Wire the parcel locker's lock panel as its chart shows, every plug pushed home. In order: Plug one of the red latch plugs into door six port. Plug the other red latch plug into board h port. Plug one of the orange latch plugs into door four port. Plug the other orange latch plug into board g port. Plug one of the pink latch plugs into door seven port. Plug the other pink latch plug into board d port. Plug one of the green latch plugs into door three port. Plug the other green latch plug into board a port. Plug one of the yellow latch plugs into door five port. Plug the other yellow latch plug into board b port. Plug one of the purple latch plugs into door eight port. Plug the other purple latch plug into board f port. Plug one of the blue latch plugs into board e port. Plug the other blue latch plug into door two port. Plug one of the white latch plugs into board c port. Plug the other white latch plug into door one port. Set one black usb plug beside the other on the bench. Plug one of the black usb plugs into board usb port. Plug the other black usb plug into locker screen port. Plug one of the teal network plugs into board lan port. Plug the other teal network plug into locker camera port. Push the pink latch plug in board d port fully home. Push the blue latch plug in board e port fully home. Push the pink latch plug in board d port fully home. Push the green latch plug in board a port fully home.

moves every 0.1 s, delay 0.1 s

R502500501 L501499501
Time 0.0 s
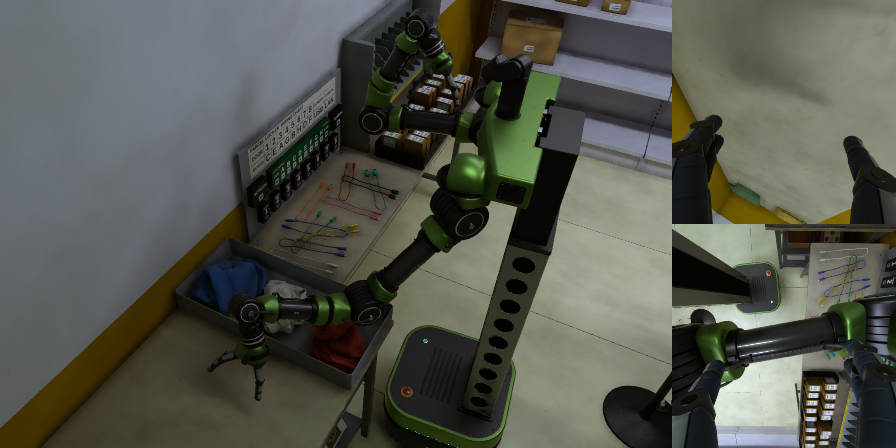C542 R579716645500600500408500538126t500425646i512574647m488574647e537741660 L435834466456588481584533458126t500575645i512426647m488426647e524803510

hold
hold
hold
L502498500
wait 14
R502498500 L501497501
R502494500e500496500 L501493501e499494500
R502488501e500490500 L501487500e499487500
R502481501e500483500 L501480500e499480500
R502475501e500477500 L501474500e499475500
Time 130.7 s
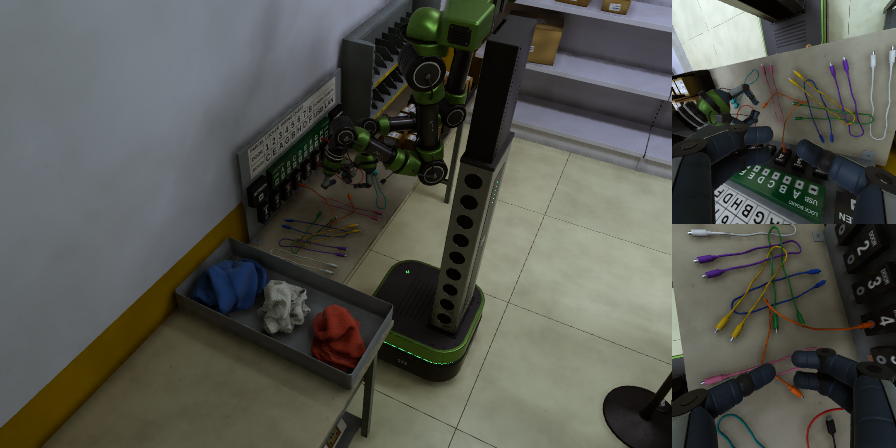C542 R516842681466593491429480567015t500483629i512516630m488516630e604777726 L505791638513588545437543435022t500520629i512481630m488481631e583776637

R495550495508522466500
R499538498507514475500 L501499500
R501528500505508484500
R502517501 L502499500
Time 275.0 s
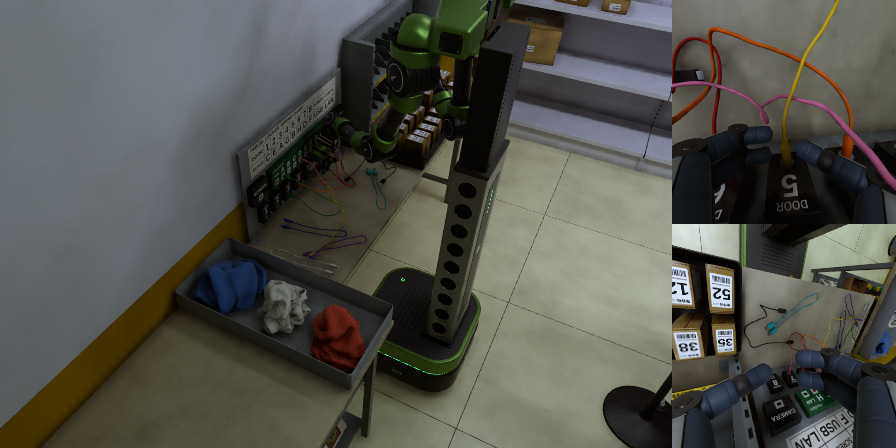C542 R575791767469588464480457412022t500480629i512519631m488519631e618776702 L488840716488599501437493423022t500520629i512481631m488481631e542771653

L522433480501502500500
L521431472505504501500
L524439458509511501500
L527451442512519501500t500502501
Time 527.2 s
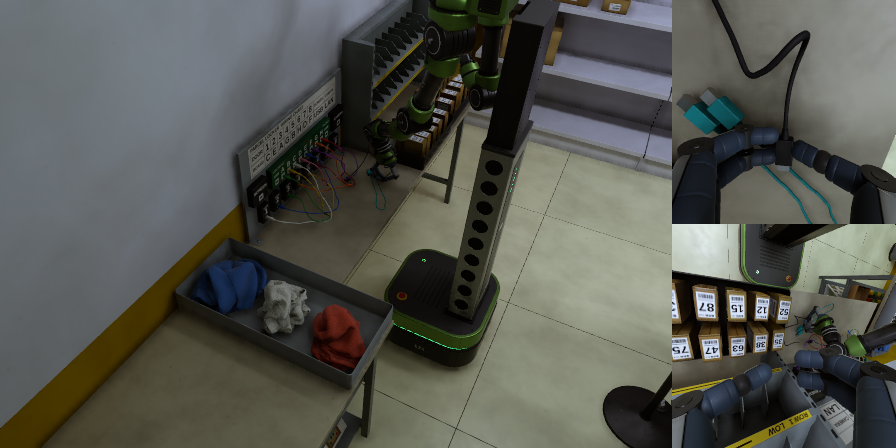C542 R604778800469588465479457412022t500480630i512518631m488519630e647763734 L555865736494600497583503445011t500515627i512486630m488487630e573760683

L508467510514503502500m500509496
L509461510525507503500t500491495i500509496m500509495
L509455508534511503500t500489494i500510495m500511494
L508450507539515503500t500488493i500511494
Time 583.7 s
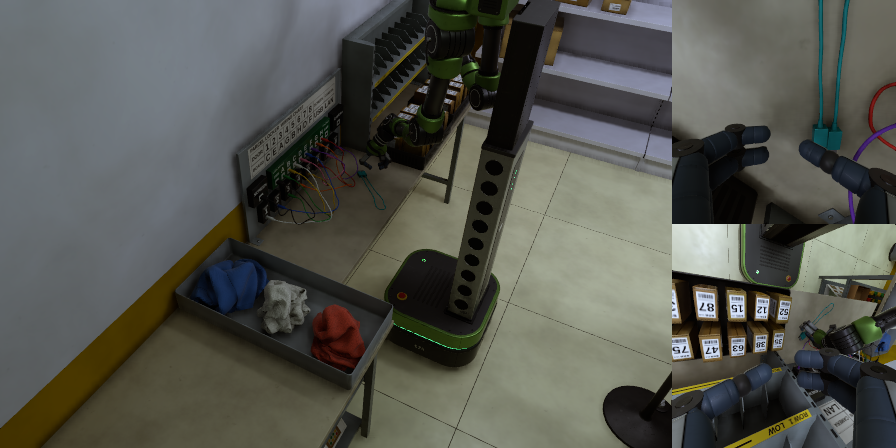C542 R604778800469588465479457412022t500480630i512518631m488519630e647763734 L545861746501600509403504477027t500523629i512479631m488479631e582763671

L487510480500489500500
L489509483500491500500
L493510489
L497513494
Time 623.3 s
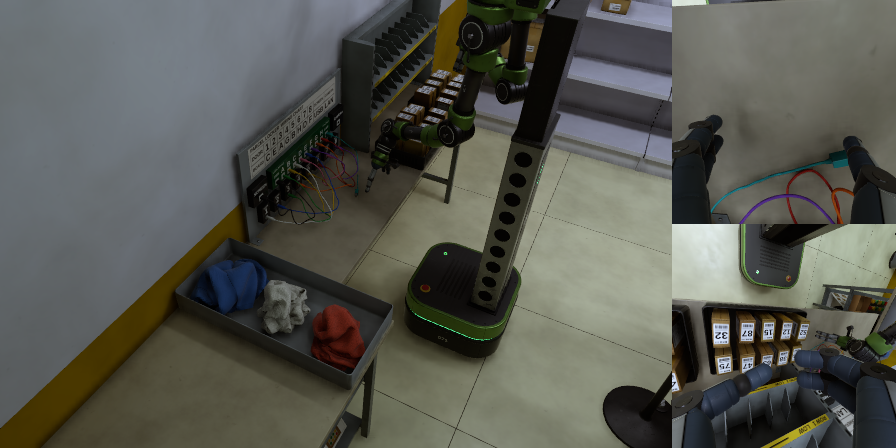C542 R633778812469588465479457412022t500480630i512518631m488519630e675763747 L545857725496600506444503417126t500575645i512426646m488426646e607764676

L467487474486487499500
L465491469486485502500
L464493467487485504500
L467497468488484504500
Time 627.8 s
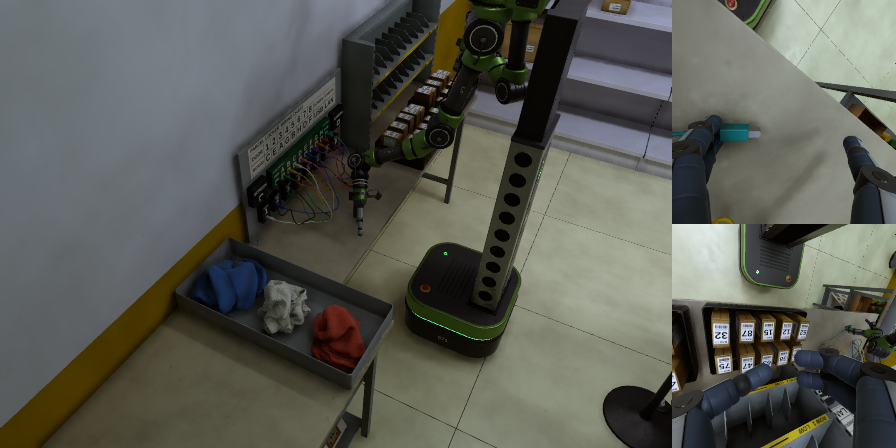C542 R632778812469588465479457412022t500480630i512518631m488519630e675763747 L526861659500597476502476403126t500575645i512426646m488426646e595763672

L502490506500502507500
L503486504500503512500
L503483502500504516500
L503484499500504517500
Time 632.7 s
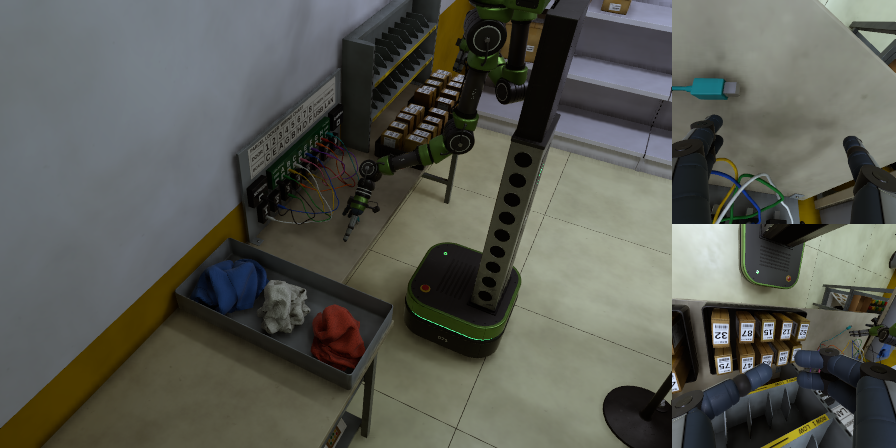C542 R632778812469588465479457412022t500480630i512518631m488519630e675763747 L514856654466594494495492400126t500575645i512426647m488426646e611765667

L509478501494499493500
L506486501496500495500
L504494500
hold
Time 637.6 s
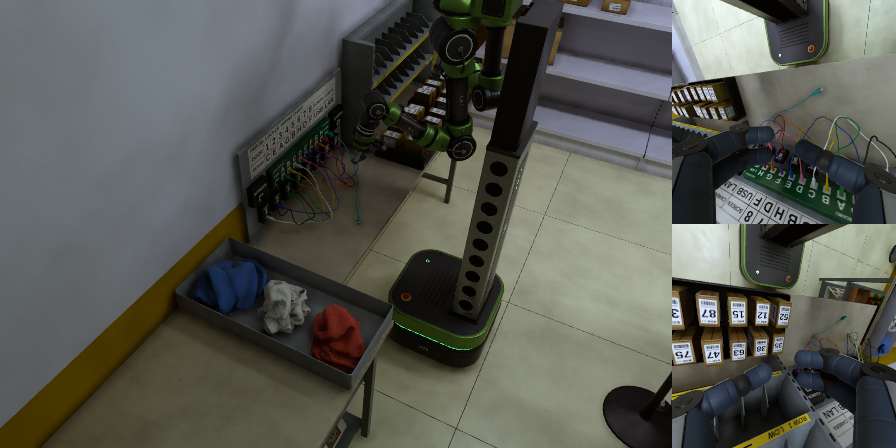C542 R611778800468588465479457412022t500480630i512518631m488519630e652763734 L533777659513588545437543435020t500519629i512482630m488482631e610763657

hold
hold
hold
hold
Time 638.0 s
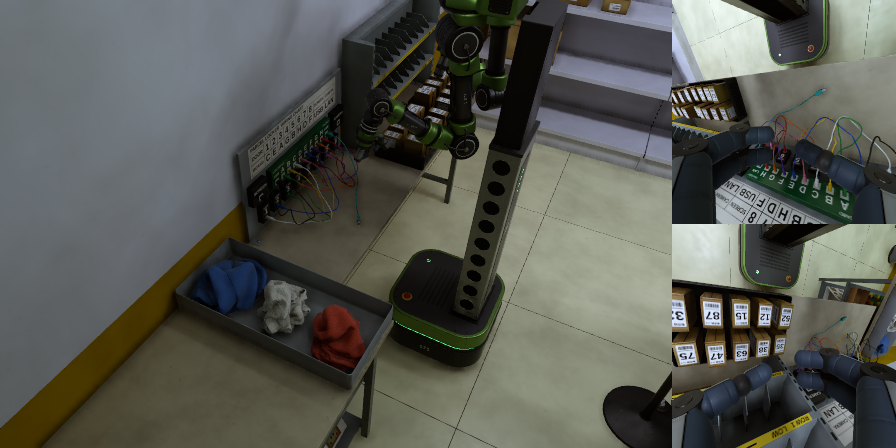C542 R609777799469588465479457412022t500480630i512518631m488519630e652763734 L531778658514588546437543435020t500519629i512482630m488482631e609764656

hold
hold
hold
hold
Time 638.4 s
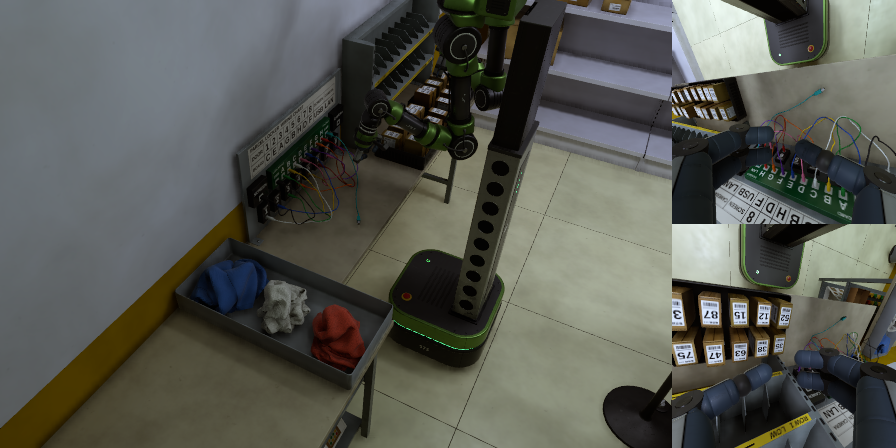C542 R610778799469588465479457412022t500480630i512518631m488519630e652763734 L532778658513588545437543435020t500519629i512482630m488482631e609763656

hold
L499508501502494497500
L499517505505488493500
L499526508508479489500
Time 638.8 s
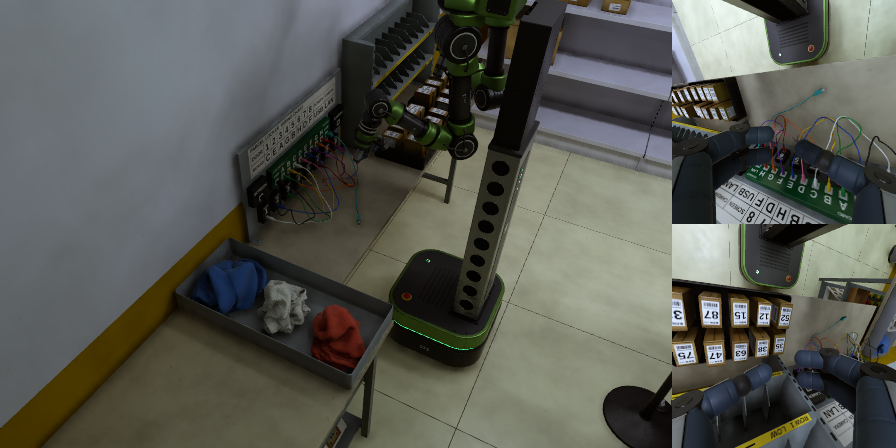C542 R609778799469588465479457412022t500480630i512518631m488519630e652763734 L531780658514587548442546433020t500519629i512482630m488482631e609763656

L499531510510471487500
L499536511511462485500
L499539512510456483500
L499540513509452482500
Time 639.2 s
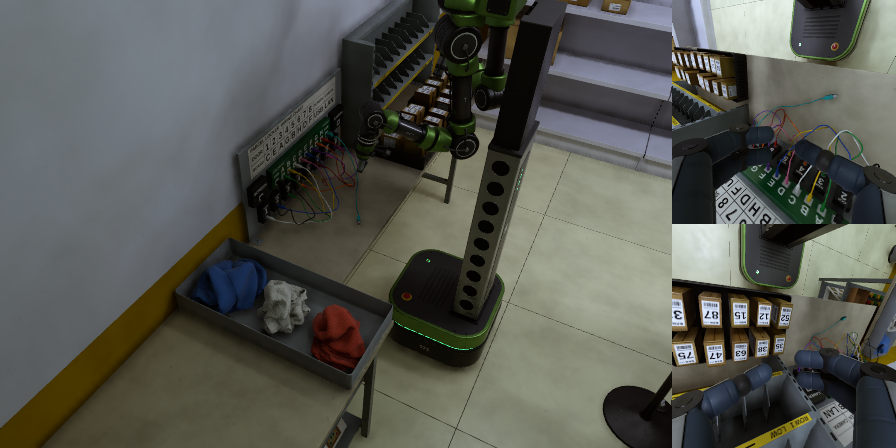C542 R610778799469588465479457412022t500480630i512518631m488519630e652763734 L530791663506578562479562424020t500519629i512482630m488482631e611763657

L499539514506450481500
L499539514503449481500
L499540515500449481500
L499541515496450481500
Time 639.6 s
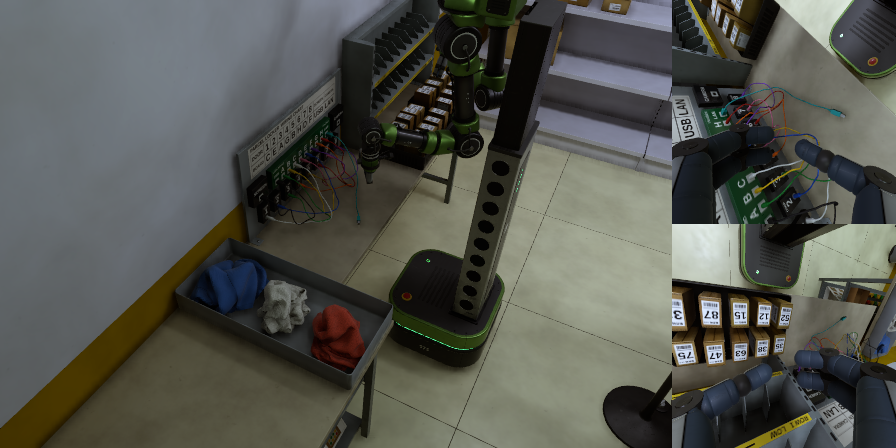C542 R610778799469588465479457412022t500480630i512518631m488519630e652763734 L529802667488575565529565430020t500519629i512482630m488482631e615762657

L498543517492450481500
L497545518488451482500
L497549519484451483500
L497552520479453484500
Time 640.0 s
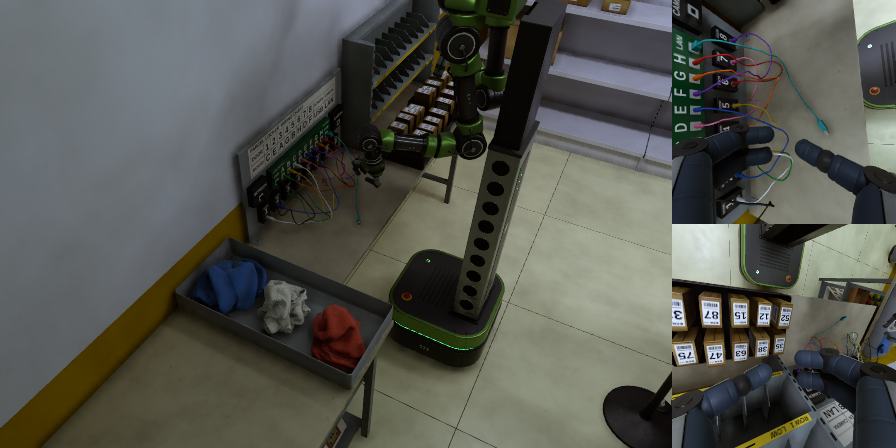C542 R610778799469588465479457412022t500480630i512518631m488519630e652763734 L528817673473585546575548454020t500519629i512482630m488482631e615762652

L496555521474455484500
L496560521470459483500
L496563519469464482500
L496562514473475482500
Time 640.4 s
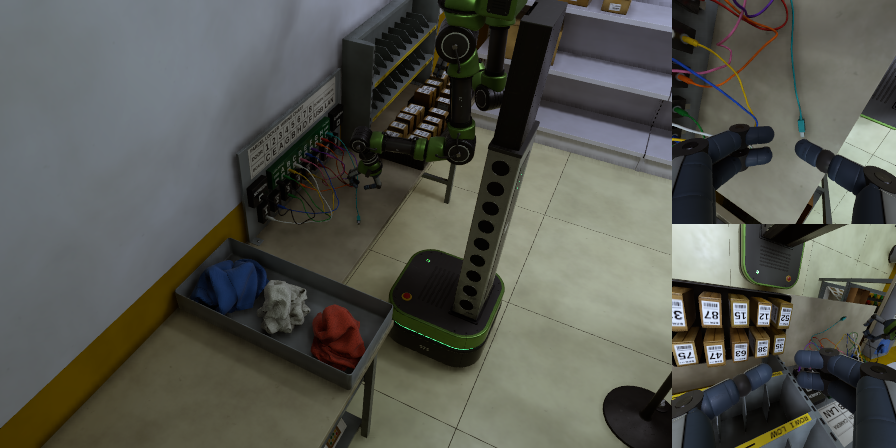C542 R610777799469588465479457412022t500480630i512518631m488519630e652763734 L526839679480598500598520491020t500519629i512482630m488482631e600765651

L497558509480486483500
L500549504489494487500
L502538500
L503523499
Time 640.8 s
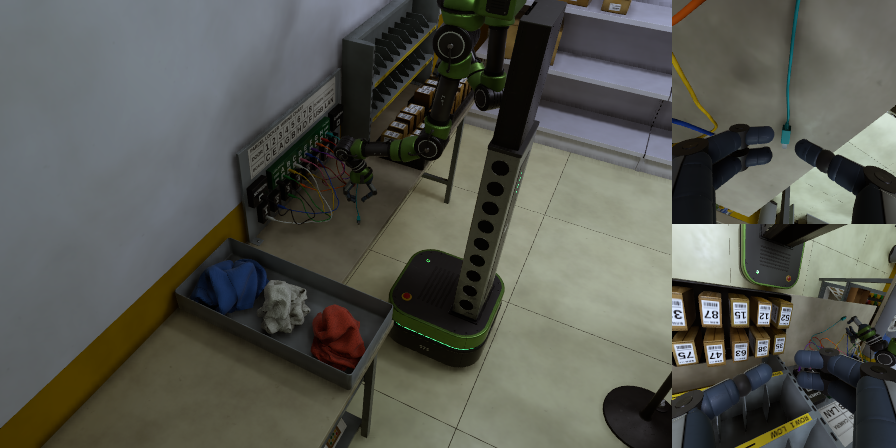C542 R609778799469588465479457412022t500480630i512518631m488519630e652763734 L526855682496598481600505501020t500519629i512482630m488482631e581764659

hold
L501504499
hold
hold
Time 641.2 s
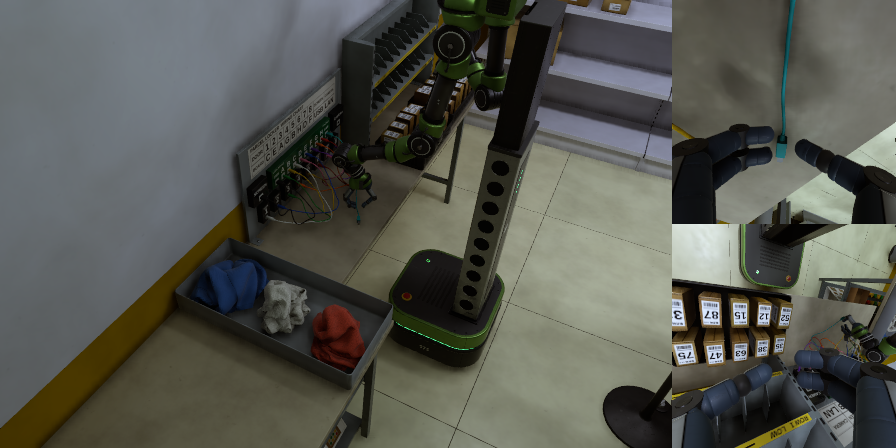C542 R610778799469588465479457412022t500480630i512518631m488519630e652763734 L526860681497598481600503502020t500519629i512482630m488482631e580764659

hold
hold
hold
L500499499
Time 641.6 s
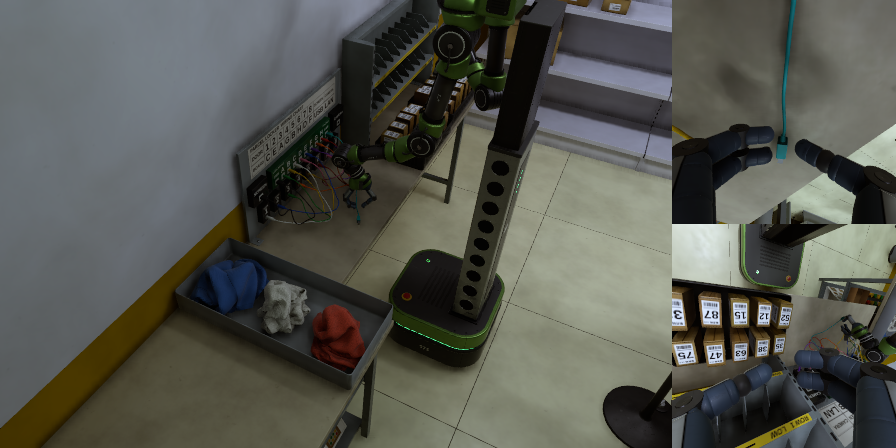C542 R609778799469588465479457412022t500480630i512518631m488519630e652763734 L526860681497598481600503502020t500519629i512482630m488482631e579764659

hold
hold
hold
L501508500
L501516500
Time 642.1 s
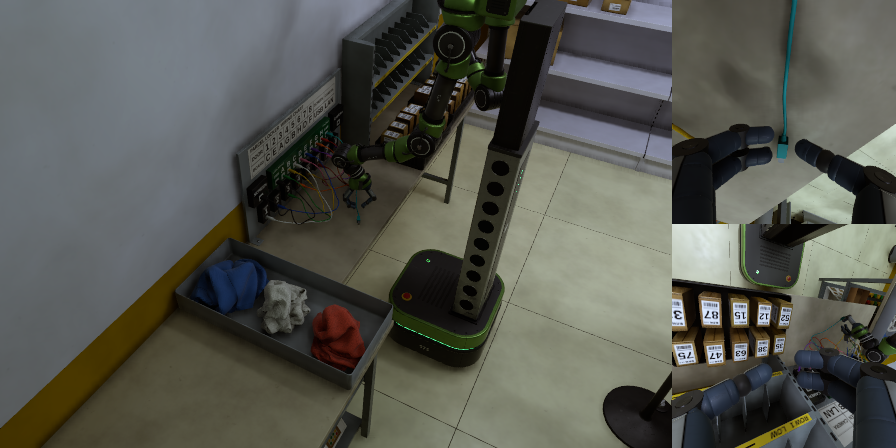C542 R609778799469588465479457412022t500480630i512518631m488519630e652763734 L526860681497598481600503502020t500519629i512482630m488482631e579764660

L501522500500501500500
L502523499
L501520499
L501516499
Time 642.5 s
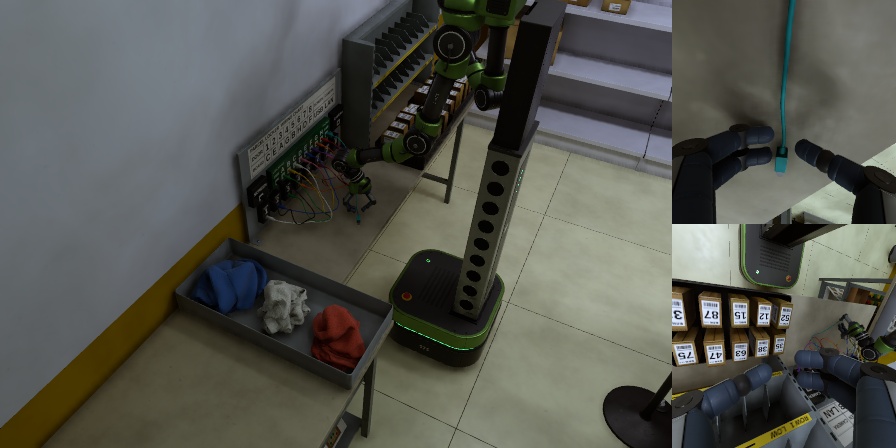C542 R609778799469588465479457412022t500480630i512518631m488519630e652763734 L526867681497598481600503501020t500519629i512482630m488482631e574763662

L501511499
L501507500500500501500
Lt500496501i500504501m500505500
Lt500497502
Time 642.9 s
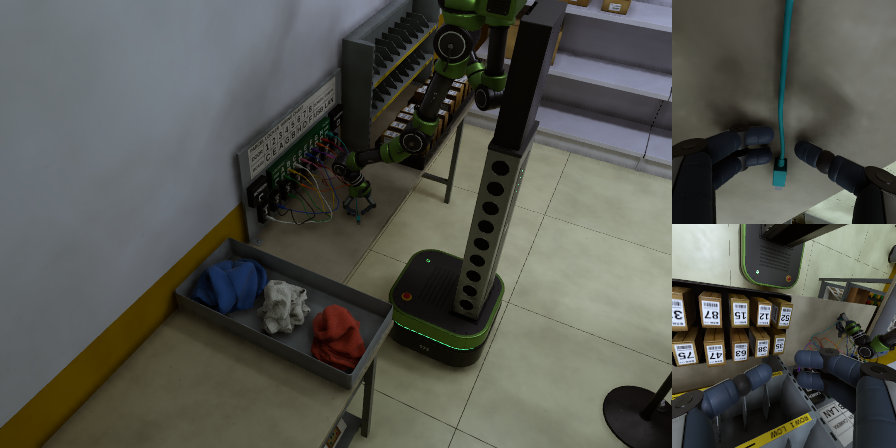C542 R610778799469588465479457412022t500480630i512518631m488519630e652763734 L526869681497598481600503501019t500518628i512482629m488482631e573763663

Lt500497502m500505500
L500505499t500497502i500504501m500505500
Lm500505500
Lt500498502i500503502m500505500
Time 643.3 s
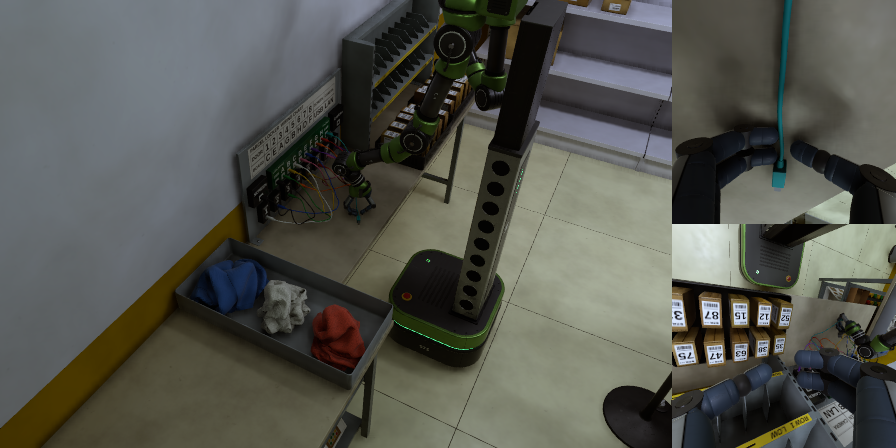C542 R610778799469588465479457412022t500480630i512518631m488519630e652763734 L526869681497598481600503501009t500513627i512487629m488488631e573763662

Lt500498502i500503502m500505500
Lt500498502i500503502m500505500
Lt500498502i500503502m500505500
Lt500497502i500503502m500505500
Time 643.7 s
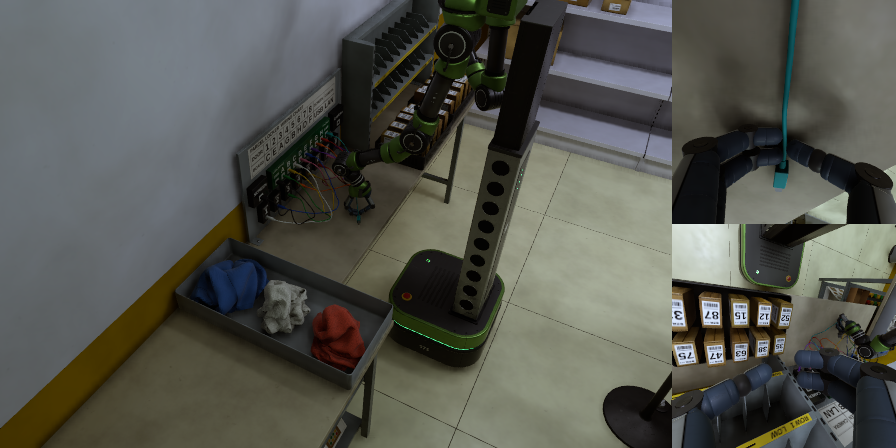C542 R610778799469588465479457412022t500480630i512518631m488519630e652763734 L526869682496598481600504501001t500510628i512491629m488494631e573763663

Li500503502m500506500
Lt500499501i500504501
Lt500502501i500504501m500502499
Li500504501
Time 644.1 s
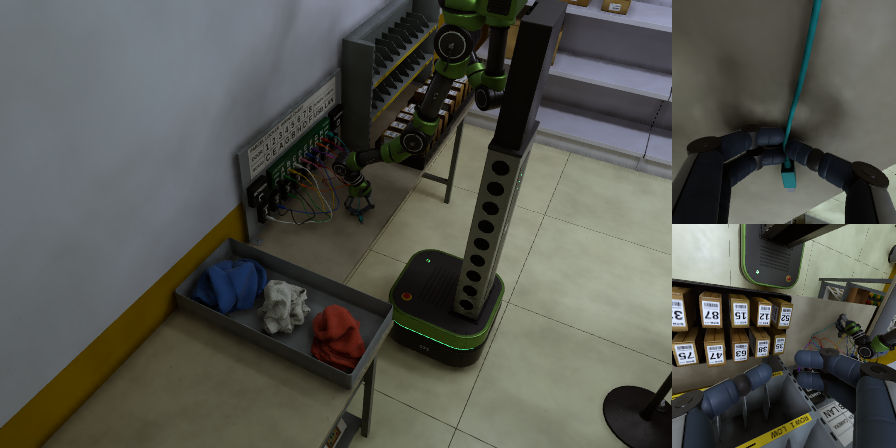C542 R610778799469588465479457412022t500480630i512518631m488519630e652763734 L526869682496598481600504501000t500510628i512493630m488496632e573763662

Li500504501
Lt500502501i500504501
hold
Li500504501
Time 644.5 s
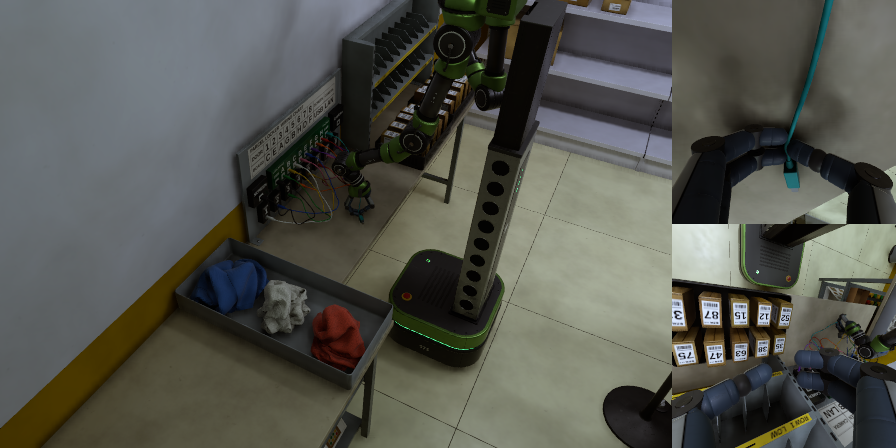C542 R610778799469588465479457412022t500480630i512518631m488519630e652763734 L525869682496598481600504501000t500512628i512495629m488496631e573763663

Lt500499500i500500501m500503498
Lt500494498i500503499m500506496
Lt500490495i500506497m500509494
Lt500490495i500507497m500509494
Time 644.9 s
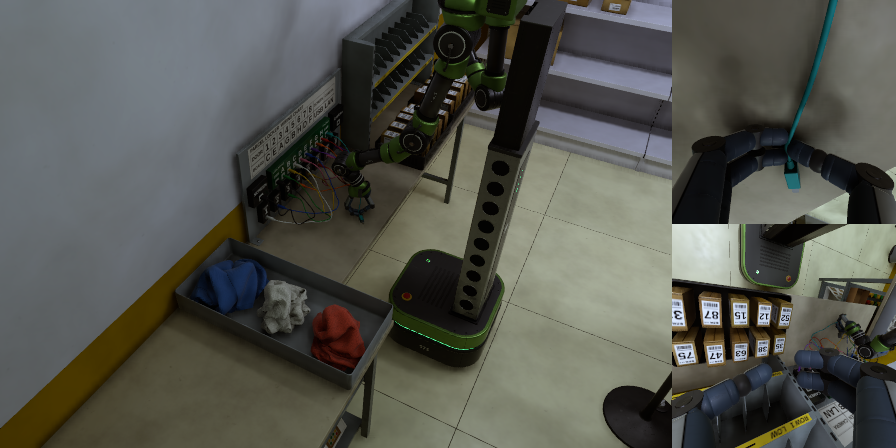C542 R610778799469588465479457412022t500480630i512518631m488519630e652763734 L526869682496598481600504501000t500510627i512495628m488498630e573763663

L502503498
L502501499
L501498499
L502494499
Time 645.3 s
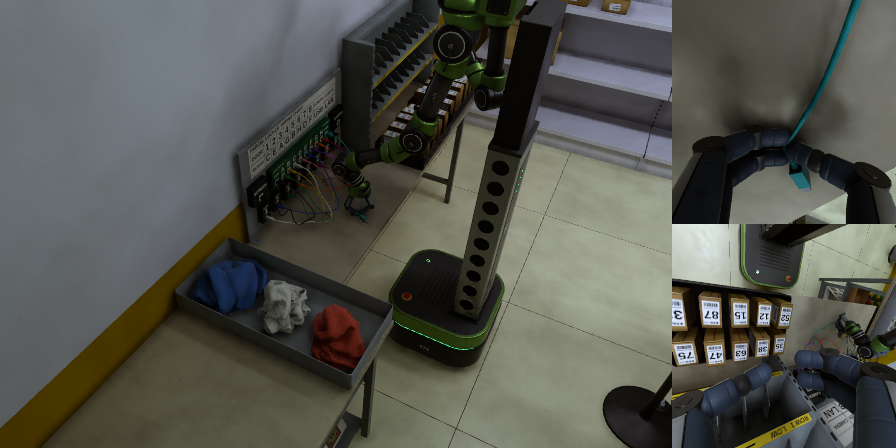C542 R609778799469588465479457412022t500480630i512518631m488519630e652763734 L526869681496598481600504501000t500510627i512496628m488498630e573763663

L502489499
L501483499i500507497m500509495
L501483500t500495497i500504498m500506496
Lt500498499i500502500m500504498
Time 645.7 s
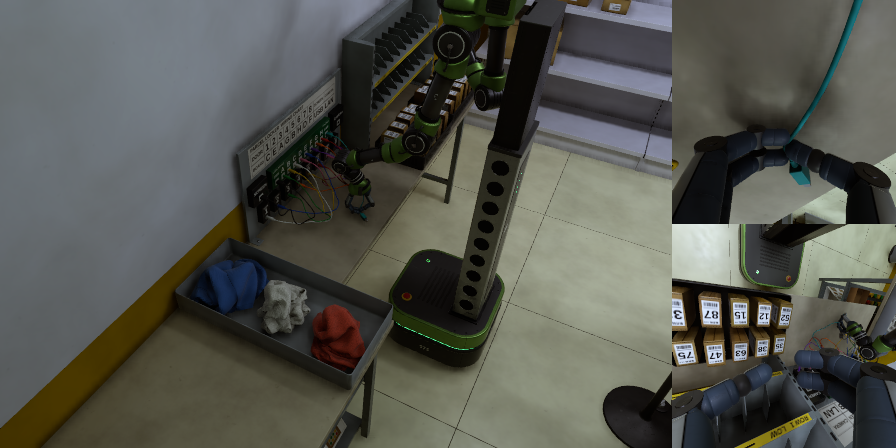C542 R610777799469588465479457412022t500480630i512518631m488519630e652763734 L526865681496598481600504501000t500510627i512497629m488498630e576763661

Lt500497499
hold
L500499499
hold
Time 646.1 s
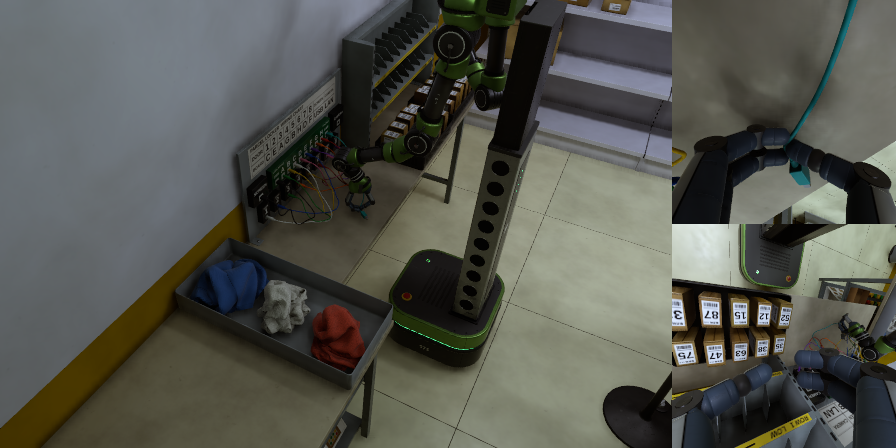C542 R609778799469588465479457412022t500480630i512518631m488519630e652763734 L526864681497598481600504501000t500510628i512496629m488498631e577764661

L500498499
L501490499
L501479500
L501464500501500502500
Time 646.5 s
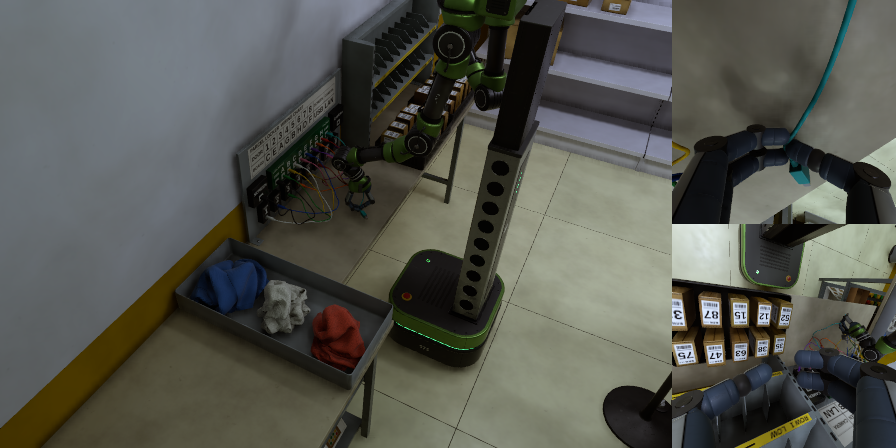C542 R609778799469588465479457412022t500480630i512518631m488519630e652763734 L526861681496598481600504501000t500510628i512496629m488498631e578764660

L502452500502500505500
L504439502506500513500t500496498i500503499m500505497
L508431505509502519500t500495497i500504498m500506496
L515435512509513521500t500494497i500505498m500507496
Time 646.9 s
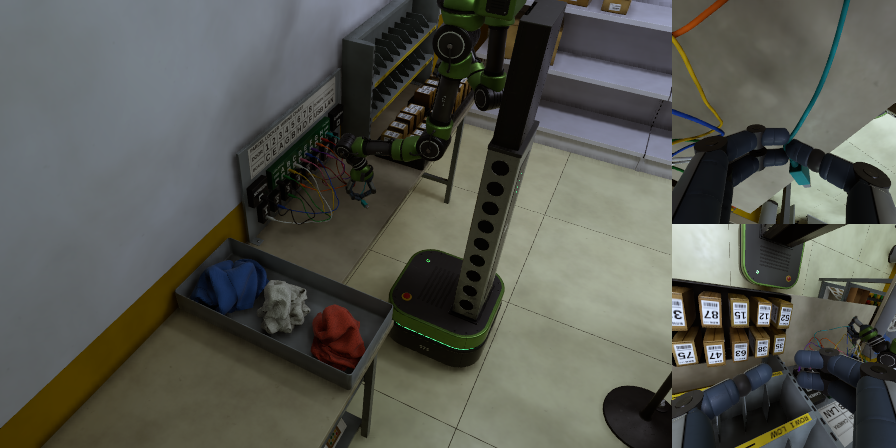C542 R609778799469588465479457412022t500480630i512518631m488519630e652763734 L526841683482598488598518500000t500510628i512497629m488498631e592765653

L520446519507526519500t500492496i500506497m500508495
L523462525503536516500t500491495
R499501499t500496500i500505500m500504500 L524476529501541513500t500490494i500507496m500509494
R494504494498498501500t500494500i500506500m500505500 L524487530500543513500
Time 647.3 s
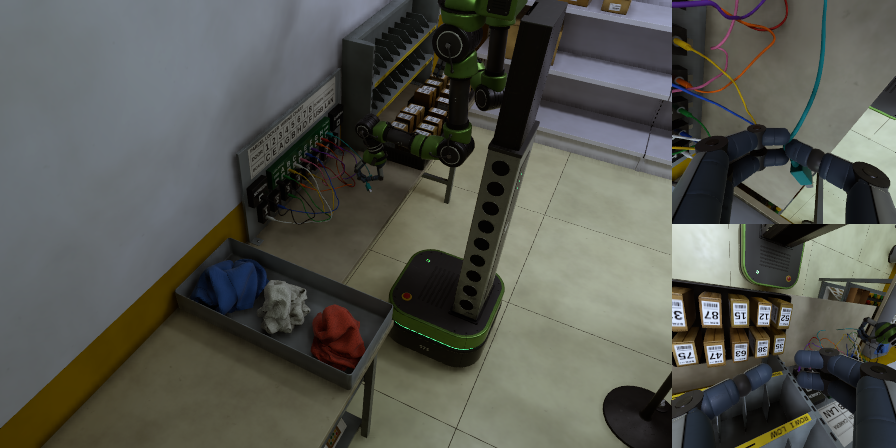C542 R609778799469588465479457412025t500478630i512520631m488521630e652763734 L533828691463593503586536465000t500509628i512497629m488499631e605764644

R487510487496495501500t500495500m500505500 L524493529501544513500i500508496
R478516479493492503500 L523496527501544513500
R471522471491491504500 L523497526501544513500m500509494
R463528464488491506500 L522499525500543513500t500490494
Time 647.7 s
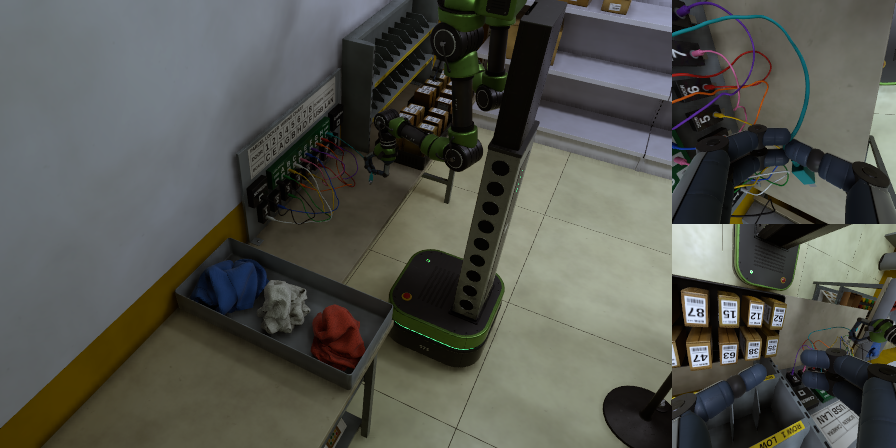C542 R602783792470584455488450414033t500474630i512524631m488524631e654763733 L540827701456587524553547429000t500509628i512497629m488499631e608762634

R457533458485492508500 L521499526500543513500t500492495i500506497m500508495
R453536454481494509500 L521500526499543513500t500495497i500503498m500506496
R452538453479496510500 L521500526498544513500t500496499i500502499m500505498
R451538453477498509500 L521500527497544513500m500505497
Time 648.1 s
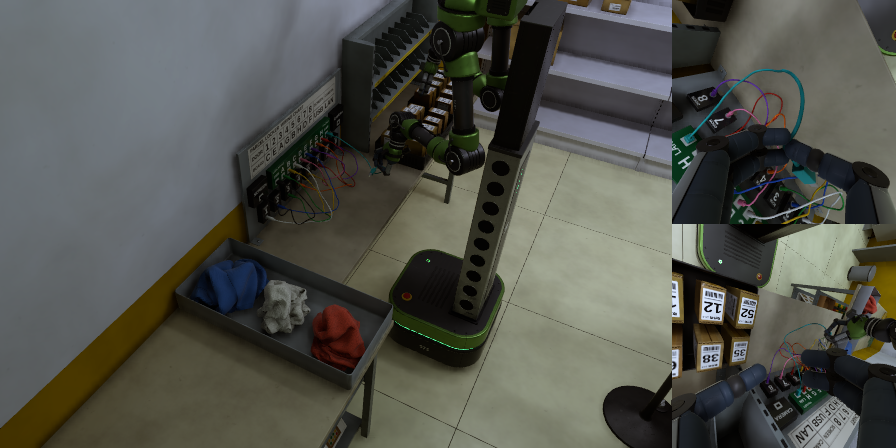C542 R589793779467572439498435424033t500474630i512524631m488525631e658763734 L546827709459581541512550414000t500510628i512497630m488499631e607760626

R451539453476500507500 L522500528496543513500t500496498
R451538453476500504500 L522500530496543514500i500503498
R452537454477499502500 L523500531496542514500
R456534458480498500500 L523500530497538513500
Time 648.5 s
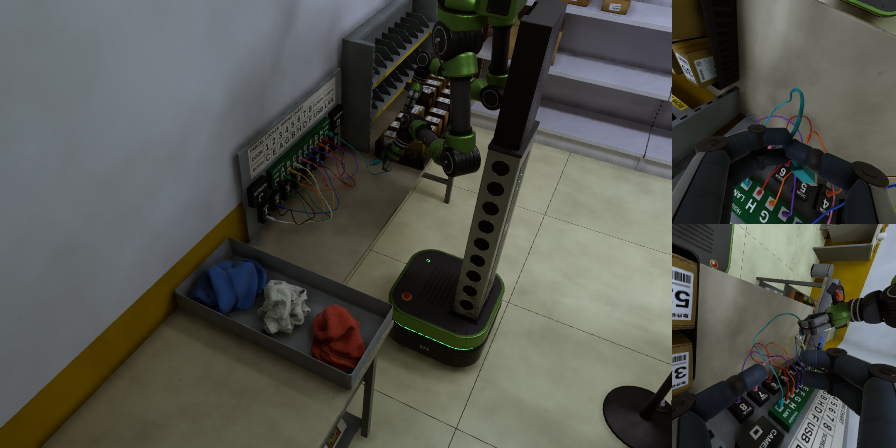C542 R572805763465552422503417444033t500474630i512524631m488525631e657764740 L554827719471578555463544418000t500509628i512497630m488499631e602759622

R461529463484497498500 L522500529497533512500
R469523470488497497500 L519500525498527509500
R477517478492497497500 L515499520499520507500
R486510486495498498500 L510499513500512504500
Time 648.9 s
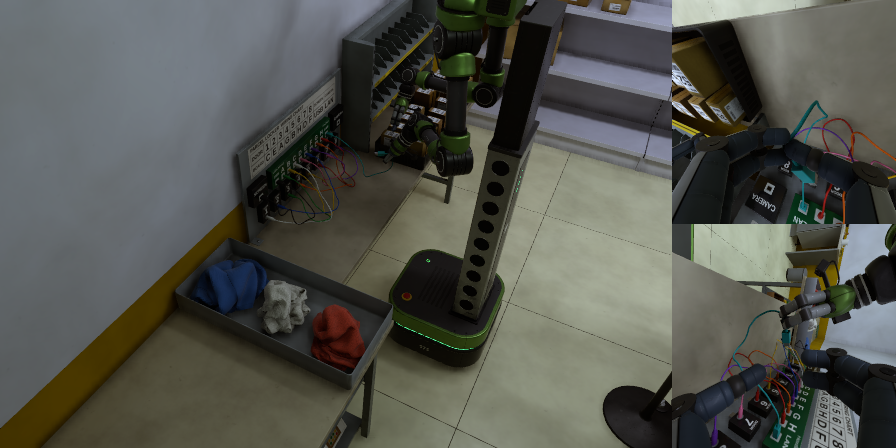C542 R561814752469539413503409458033t500474630i512524631m488525631e651765747 L560827728482577561433535434000t500509628i512497630m488499631e598760623

L506499506500506502500
hold
hold
hold
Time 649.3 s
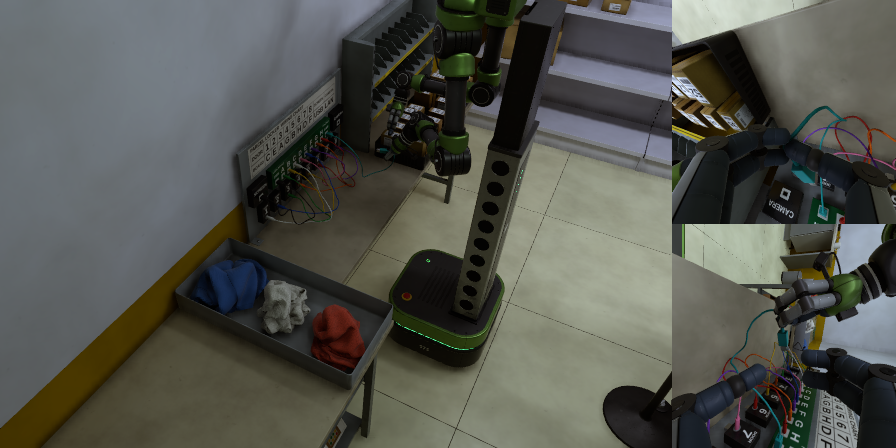C542 R559815750470538412502408460033t500474630i512524631m488525631e649765748 L562827730483577561429534438000t500509628i512497630m488499631e597760623

hold
R497504493497498499500
R494508486494495499500
R491512479492493498500
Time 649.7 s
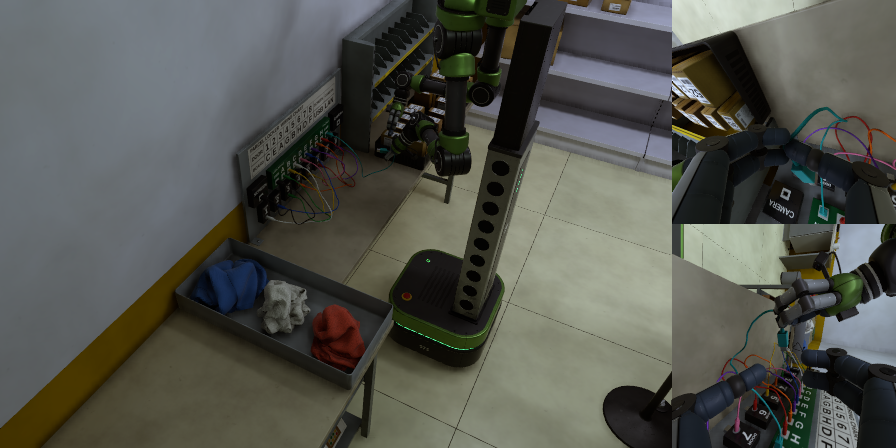C542 R559816748472535411502407462033t500474630i512524631m488525631e648765749 L562827730483577561429534438000t500509628i512497630m488499631e597760623

R490514475490491498500
R490515473489491498500
R490515473489491497500
R492513476491492498500
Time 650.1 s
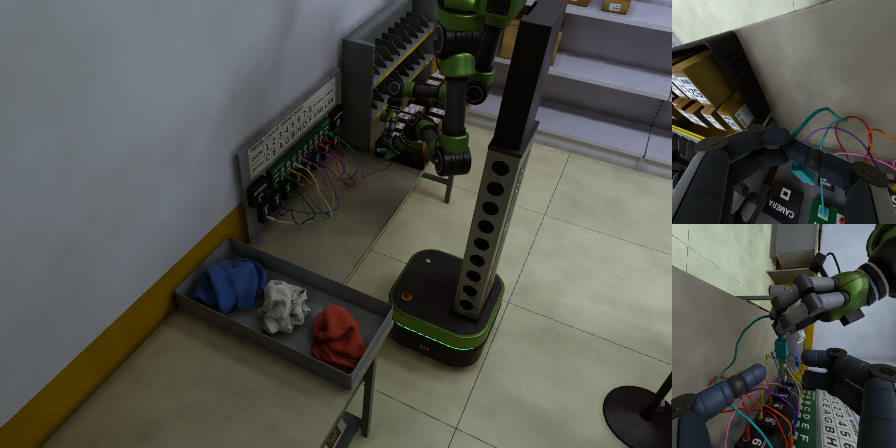C542 R555821739484524404503403476033t500474630i512524631m488525631e640765753 L561827730483577561429534438000t500509628i512497630m488499631e597760623

R493510481493494498500
R496506488496496499500
hold
hold
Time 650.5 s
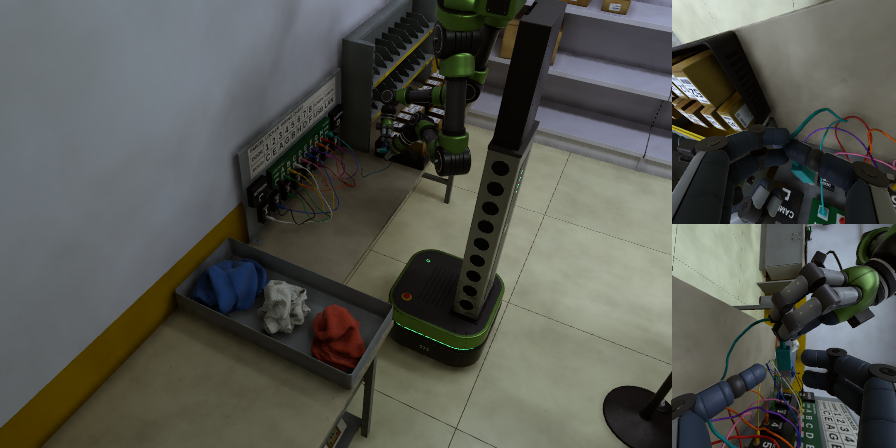C542 R553823735489519402503402481033t500474630i512524631m488525631e635764755 L561827730483577561429534438000t500509628i512497630m488499631e597760623

hold
L501500500
hold
R501500497499500500500
R501501492497501500500
R500502488496501500500
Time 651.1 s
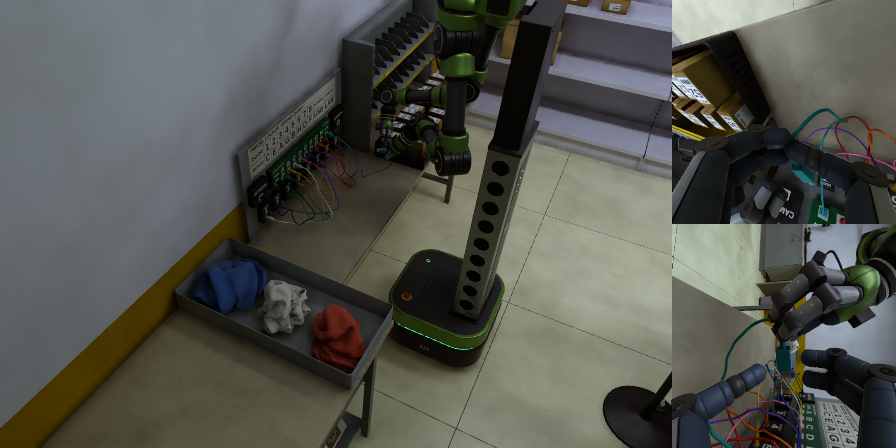C542 R553823735489519402503402481033t500474630i512524631m488525631e634764755 L561827730483577561429534438000t500509628i512497630m488499631e597760623

R500503485
R500502485
R500502486
R500501489
